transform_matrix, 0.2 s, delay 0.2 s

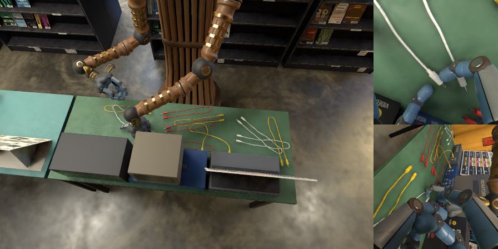R 437 -338 949, 36 85 -38, 85 -14 50, 0, tips 0 15 156, 17 0 179, 0 -24 111, -18 0 179. L 620 -218 800, 0 1 -100, -97 23 1, 24, tips 0 22 162, 146 0 157, 0 -22 162, -147 0 157. Base. Camera 1098 121 2061, -41 -6 -91, -9 100 -3
right matrix: -0.376 0.852 0.364 0.437 0.508 -0.138 0.850 -0.338 0.775 0.504 -0.381 0.949; gripper: 0.000; thumb: 0.000 0.015 0.156; index: 0.017 0.000 0.179; middle: 0.000 -0.024 0.111; ring: -0.018 0.000 0.179
left matrix: -0.225 -0.974 -0.004 0.620 -0.974 0.225 0.007 -0.218 -0.005 0.006 -1.000 0.800; gripper: 0.024; thumb: 0.000 0.022 0.162; index: 0.146 0.000 0.157; middle: 0.000 -0.022 0.162; ring: -0.147 0.000 0.157
base: 0.000 0.000 0.000

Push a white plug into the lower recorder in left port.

right matrix: -0.375 0.852 0.364 0.437 0.510 -0.138 0.849 -0.338 0.774 0.504 -0.383 0.949; thumb: 0.000 0.019 0.151; middle: 0.000 -0.026 0.113; ring: -0.018 0.001 0.179
left matrix: -0.225 -0.974 -0.003 0.620 -0.974 0.225 0.004 -0.218 -0.003 0.003 -1.000 0.797; gripper: 0.011; thumb: 0.000 0.015 0.159; index: 0.142 0.000 0.160; middle: 0.000 -0.012 0.158; ring: -0.141 0.000 0.162
